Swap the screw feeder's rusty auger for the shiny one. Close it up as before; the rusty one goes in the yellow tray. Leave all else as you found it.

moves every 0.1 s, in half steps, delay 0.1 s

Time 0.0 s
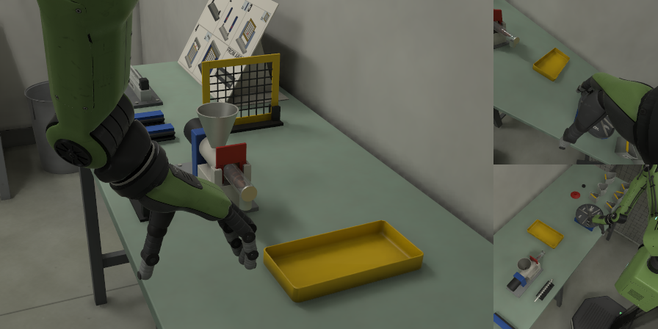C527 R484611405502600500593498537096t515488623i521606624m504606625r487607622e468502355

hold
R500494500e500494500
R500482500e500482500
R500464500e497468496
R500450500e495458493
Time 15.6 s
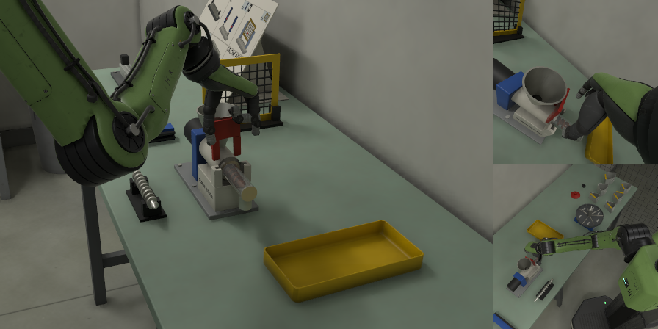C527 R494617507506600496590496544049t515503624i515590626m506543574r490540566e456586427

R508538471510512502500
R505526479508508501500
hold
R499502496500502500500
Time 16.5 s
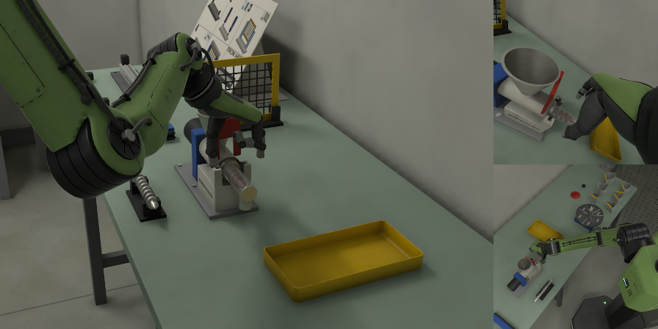C527 R495624502505600502593494537049t515503624i515590626m506543574r490541566e456584417

Rt500494500i503508500m499505522
Rt500489500i506512500m499528544
Rt500487499i506510500m500552545
Rt500491498i506508498m501553528
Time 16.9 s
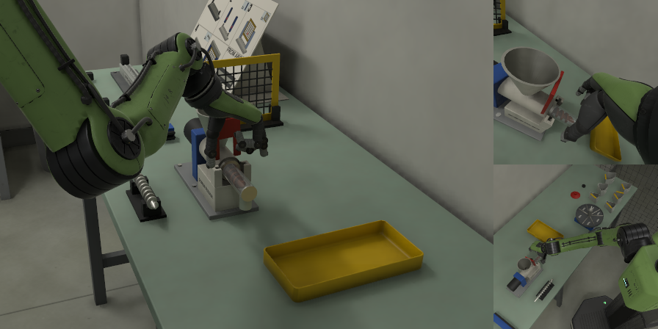C527 R495624502505600502593494537061t515497625i518598626m505548597r490541566e456584417

Rm502538508
Rm501518500
hold
Rt500499500
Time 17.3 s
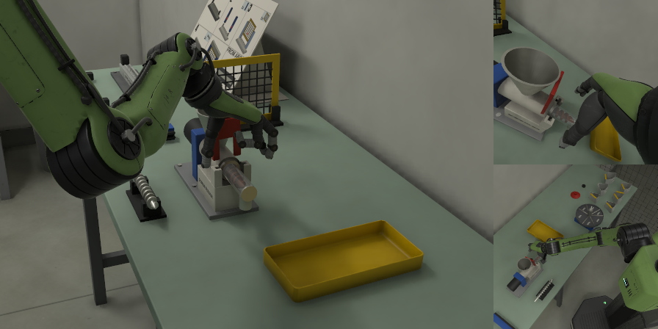C527 R495624502505600502593494537096t515488623i524602626m506604625r490541566e456584417

Rm500501500
hold
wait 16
R500516500500500502500t500508502i500499500m500497500
R502532500t500517502i500491500m500488500
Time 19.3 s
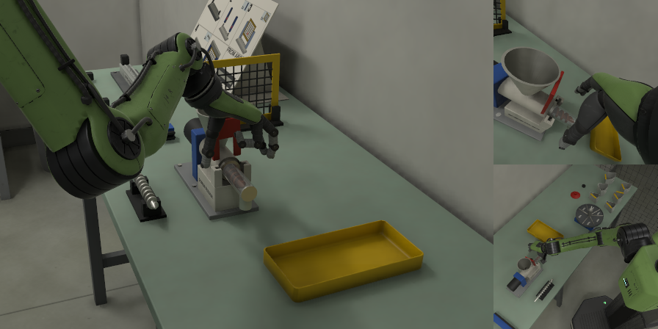C527 R495624502505600502593495537096t515488623i524602626m506606625r490541566e456584417

R504542499501498504500t500516501m500488500
R504540499t500512500i500494499m500488500
R504532499500500502500t500509499i500493499m500488500
R502522500500500502500t500512500i500490500m500488500
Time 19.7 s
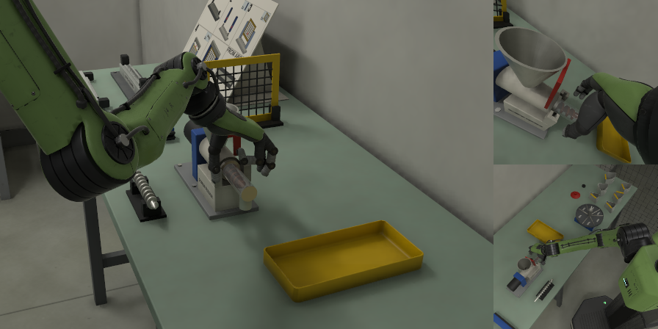C527 R496632502503600502593497538072t515505625i524592626m506592625r490541566e454585418

R500512500t500507500i500490500m500488500
Rt500505500i500490500m500495500
Rt500503500i500496500m500495500
Rt500498500i500500499m500499500
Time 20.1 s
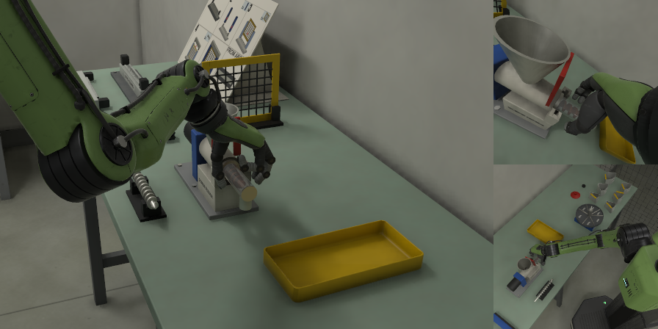C527 R496635502502600502593497538052t515514624i523581626m506580625r490541566e453586418

Rt500507499i500497499m500495499r500500499
Rt500503500i500495500m500496500r500499500
Rt500511500i500489500m500488500
Rt500510500i500489500m500489500
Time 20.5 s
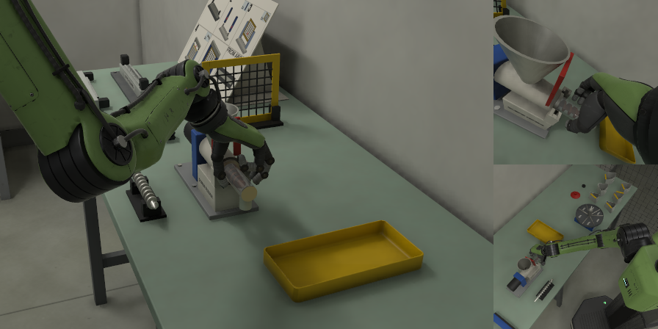C527 R496635502502600502593497538042t515519624i523576625m506575625r490540566e453586418

Rt500510500i500488500m500488500
Rt500498500i500496500m500495500r500501500
Ri500496500m500501500
Rt500508498i500498499m500497498r500501499
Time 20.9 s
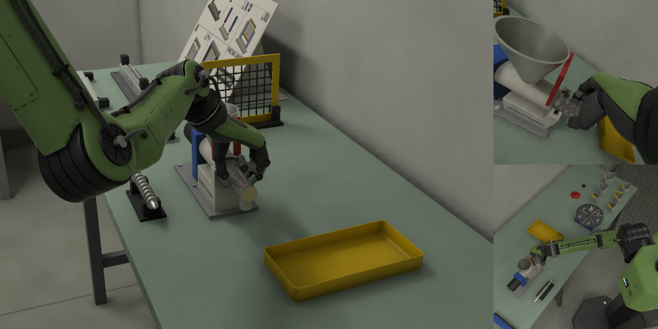C527 R496635501502600502593497538028t515523625i524566625m506565626r490540566e453586418

Rt501517496i499494498m500494497r500500497
Rt501522494i499492497m499490496
Rr500500497
Rt502519495i499491497r500500497
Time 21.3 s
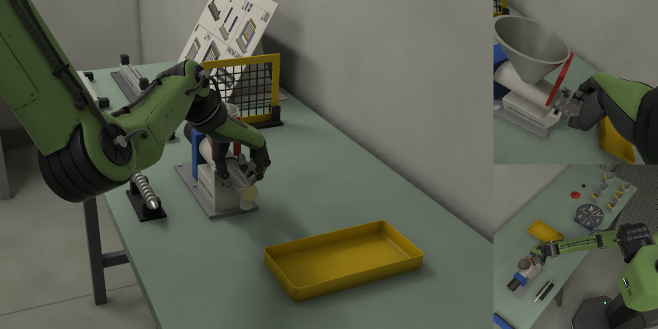C527 R496635502502600502593497538024t515526624i524565625m506565625r490540563e453586418

hold
Rr500500497
Rr500501497
hold
Rr500501497
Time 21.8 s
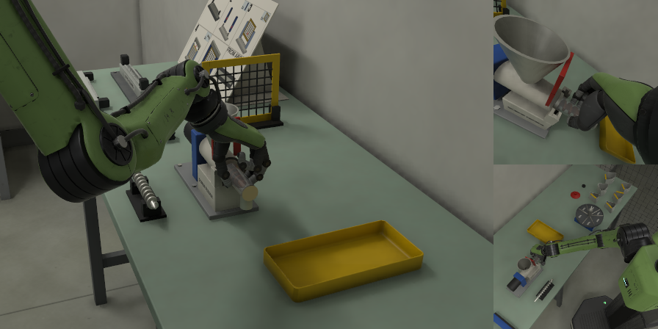C527 R496635502502600502593497538024t515525624i524564625m506565625r490541559e453586418

R498496502496500501500
R498494502492500501500
R498496502492500501500r500501499
R499498496
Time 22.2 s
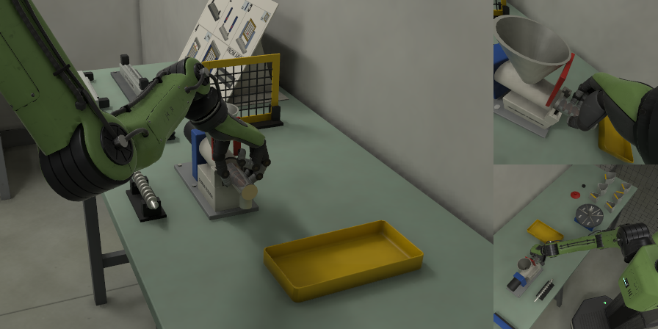C527 R496634502501600499593499538024t515525624i524564625m506565625r490542557e453586420

R506498483502500498500
R509498468503500493500
R512500462503500493500
R513498466503500493500
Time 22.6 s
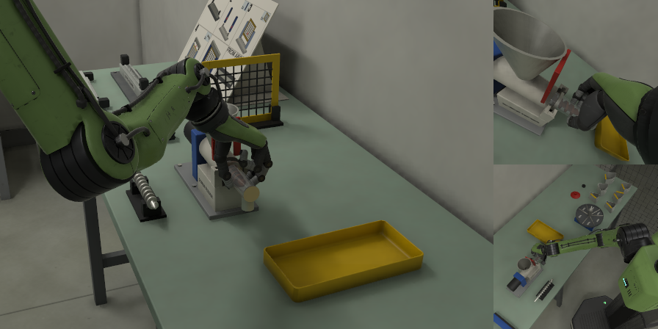C527 R497634498503600498593497538024t515525624i524564625m506565625r490543556e454585416

R507498481
R501498494
hold
hold
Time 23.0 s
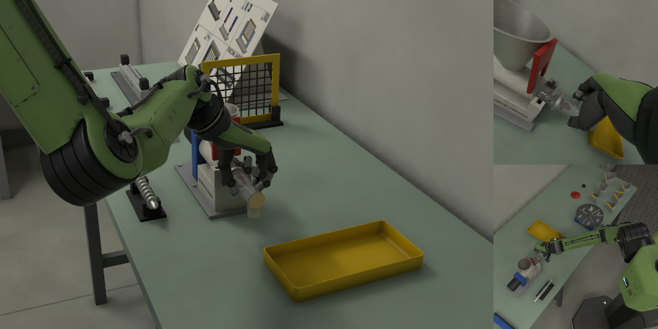C527 R499634494506600500592494538024t515525624i524564625m506565625r490543556e456582411

R501500494
R504500487502500498500
R504500489
R501500494
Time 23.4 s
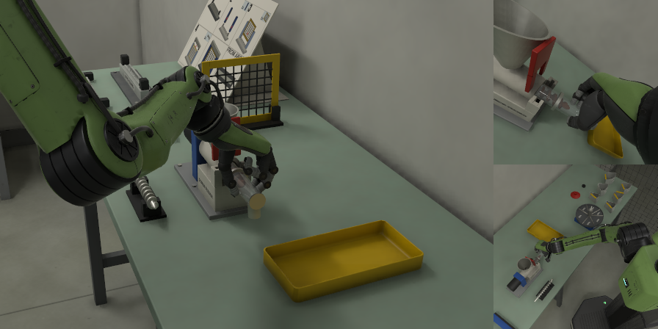C527 R500634492507600500592494538024t515525624i524564625m506565625r490543556e457582409

hold
R500500500
hold
R500500500
R500502500
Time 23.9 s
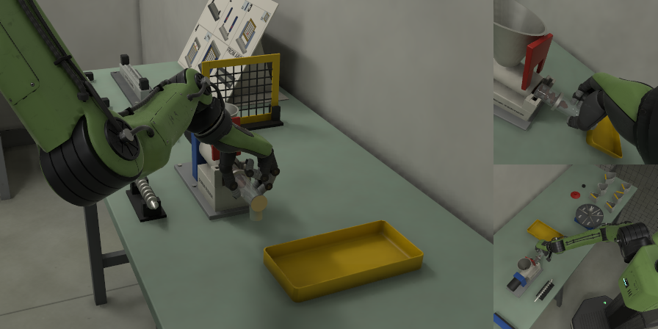C527 R500635492507600500592493538024t515525624i524564625m506565625r490543556e457581408

R500504500502500502500
R498506500504502501500
R500506498
R500504498
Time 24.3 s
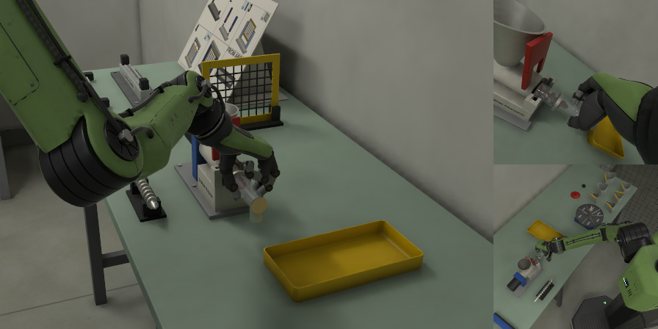C527 R500635492507600502593493537024t515525624i524564625m506565625r490543556e457581408

hold
hold
hold
hold
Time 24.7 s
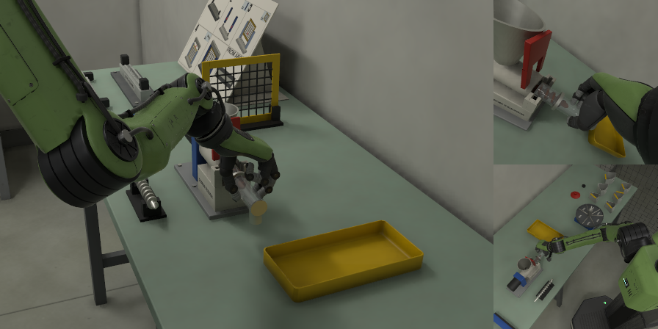C527 R500636491506600502593493537024t515525624i524564625m506565625r490543556e457581408

hold
R500500500
Rt500519495m500491497
R500500498502500500500
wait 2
R500502498
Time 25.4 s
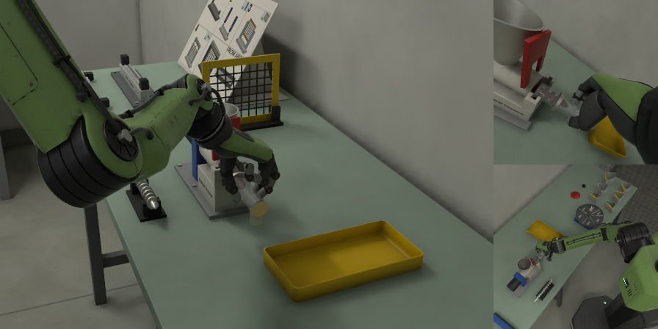C527 R500636491507600503593493537024t514526624i524564625m506565625r490543556e457581407

hold
R500500498
R501500496
R503500491
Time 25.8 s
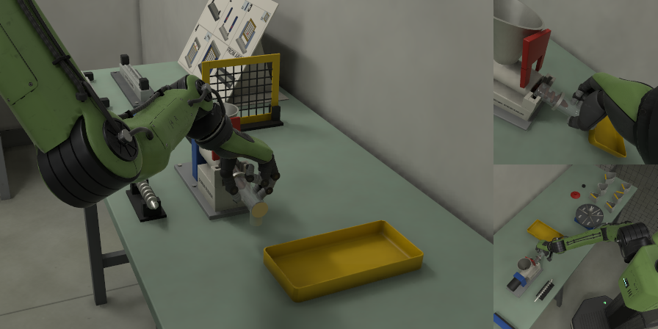C527 R500636491507600503593493537024t514526624i524564625m506565625r490543556e457581407

R504500487500500498500
R506498485502498498500t502519495m500490496
R507498483
R507500481502500498500
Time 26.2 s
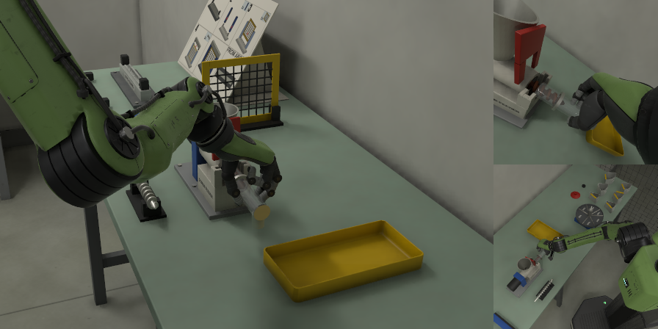C527 R501636489508600504593492537024t514526624i524564625m506565625r490543556e458579405

R509502476
R511502476502500498500
R506500485
R501498494
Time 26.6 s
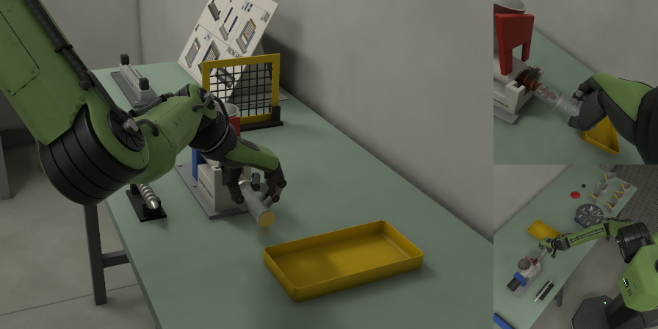C527 R504637484509599505592490537024t515526624i524564625m507565625r490543556e460575400

hold
hold
R507500481502500498500
R515500463
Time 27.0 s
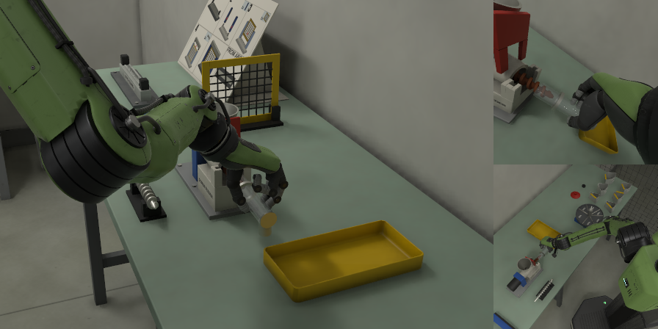C527 R504636483510599505592489537024t515526624i524564625m507565625r490543556e461575399

R516500457
R513500464
R512502470500500500500
R510502472
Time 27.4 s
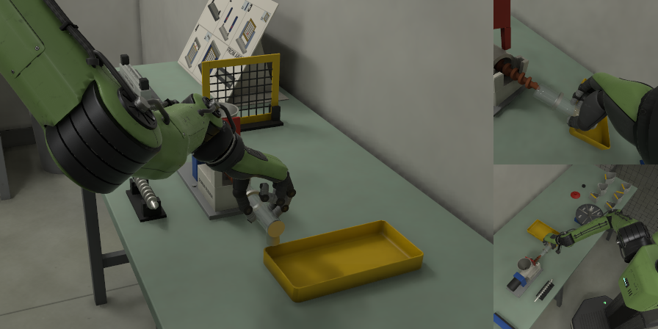C527 R507637475511599506592488537024t515525624i524564625m507565625r490543556e465567393

R506500471498496500500t503519495
R500500474496492499500
R490502485494486499500
R479504497491482497500
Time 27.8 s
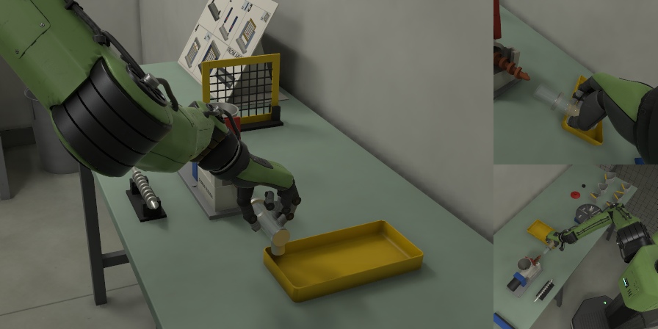C527 R508637469511599505591488539024t516525624i524564625m507564625r490543556e468561389

R474506502490480498500
R470506501490480498500
R470506501490480498500
R472506500490478498500
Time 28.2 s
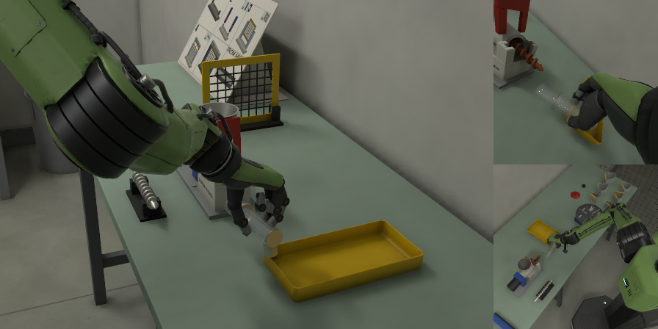C527 R503638469512599500584490553024t516525624i524564625m507564625r490543556e467561388

R470506501490478498500
R470506501491480497500
R472508502491480497500
R474510502492480499500
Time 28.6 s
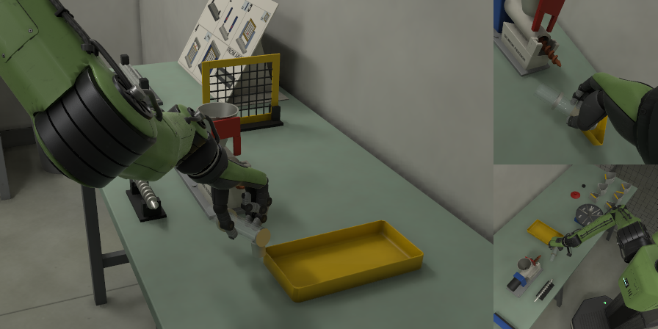C527 R497640468515599494575493566024t516525624i524564625m507564625r490543556e464563387

R476512502494484499500
R478516501494486499500
R484524502496490501500
R490528502498494502500
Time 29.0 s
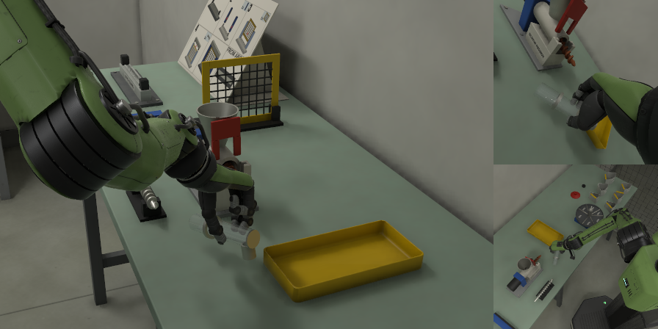C527 R492642468517598491565495575024t516525624i524564625m507564625r490543556e460567386

R494526499
R496522501
R498512500498500500500
Rt500519494i499492498
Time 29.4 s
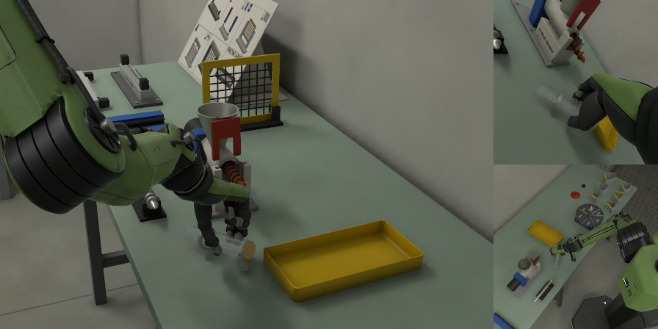C527 R491648468517598490563497577024t516525624i524564625m507564625r490543556e456571387

hold
hold
hold
hold
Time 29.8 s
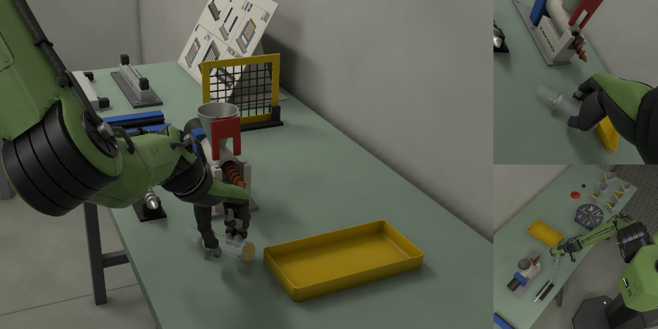C527 R491648468517598490563497577024t516526624i524565625m507564625r490543556e456572388

R502500498
hold
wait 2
Rt500510498i499496499m500495498
Rt500499500i500499500m500499500
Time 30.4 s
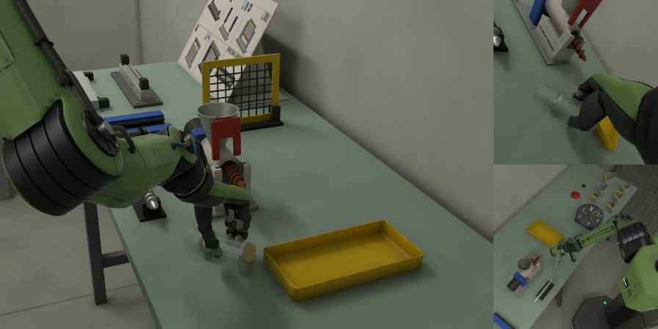C527 R491648468517598490563497577024t516526624i524565625m507565625r490543556e456571387

Rt500498500i500502500m500501500
Rt500498500i500503500m500503500
Rt500497500i500504500m500504500
Rt500493500i500509500m500510500r500499502
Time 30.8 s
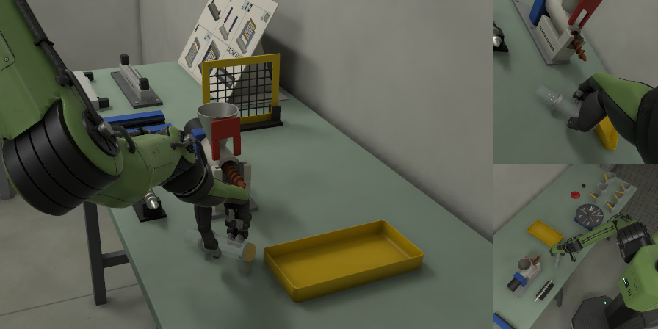C527 R491648468517598490563497577029t516523624i524567625m507567625r490543556e456571387

Ri500509500m500510500r500499505
Rr500497506
Rr500498506
Rm499501500r500499505
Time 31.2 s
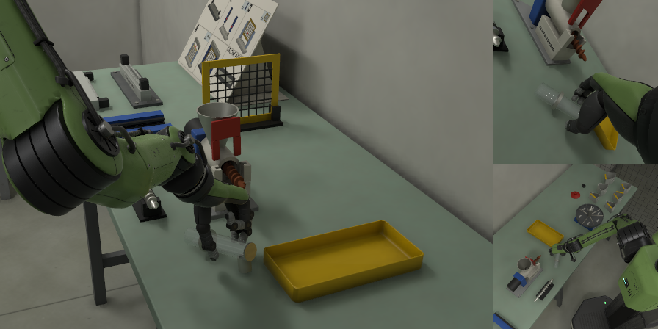C527 R491649468517598490563497577045t515517624i524576625m507577625r490541560e456571387

R498488502
R496464503502500498500i500501500
R493450505502502498500r500500501
R494452511502506500500
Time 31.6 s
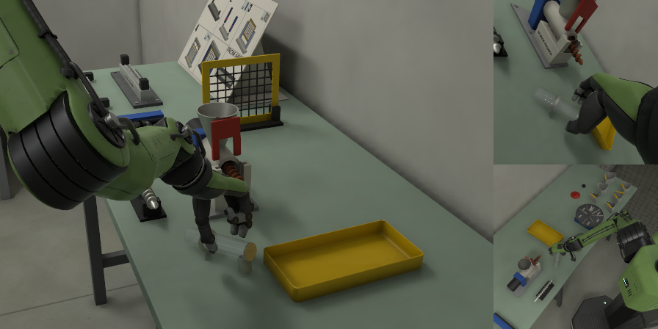C527 R491645468517598490563496577046t515516624i524577625m506577625r490540565e458569386

R495458519504512499500
R496458529506518501500
R499458536506522501500
R502462540508524501500
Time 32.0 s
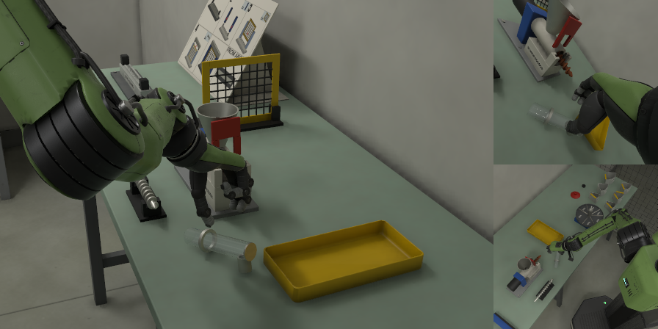C527 R490634473517598492571494570047t515516624i524577625m506577625r490540566e461567387

R507466547509526503500
R512470555510528502500
R520476564511528504500
R527480571511528506500
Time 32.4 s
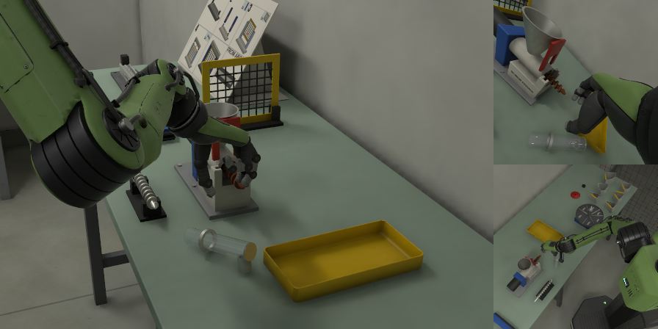C527 R492627485513599496584491554047t515516624i524577625m506577625r490540566e460574396

R523486571509524509500
R516492564507518509500
R511496549505512507500
R506500527503506504500
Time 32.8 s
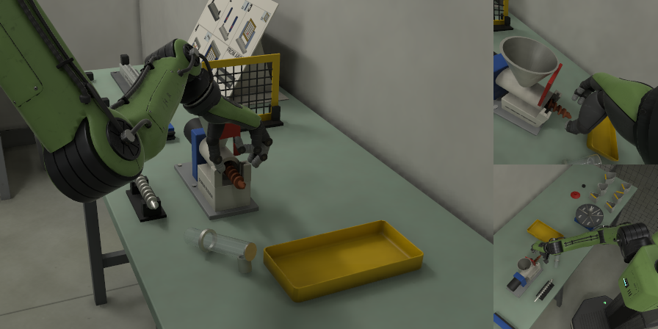C527 R496625500506600501592494539047t516516624i524577625m506577625r490540566e456583413

R503502510502502502500
hold
hold
hold
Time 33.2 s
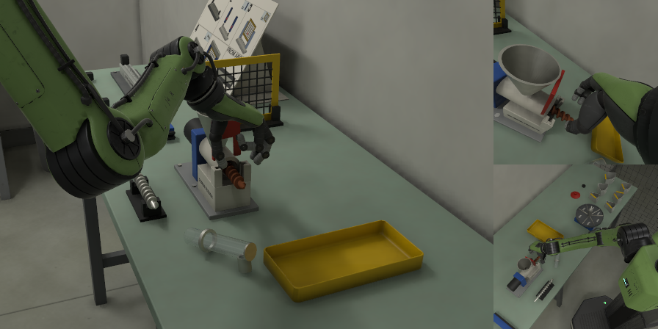C527 R496625502505600502593495537047t516516624i524577625m506577625r490540566e456584418

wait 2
R498514500500500502500
R498530498501498504500
R498538500501498504500
R498536502501498504500
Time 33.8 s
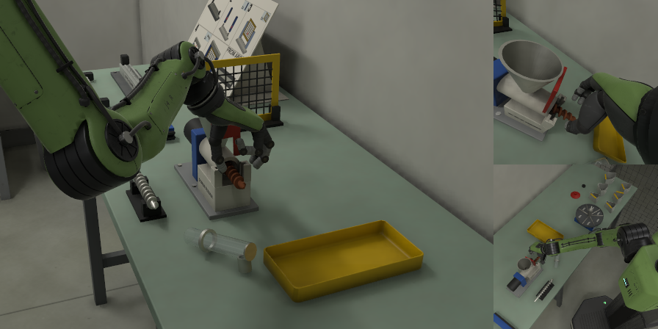C527 R496628502504600502593496537047t516516624i524577625m506577625r490540566e455585418

R498528502
R498518502500500502500
R498508500
R500502500
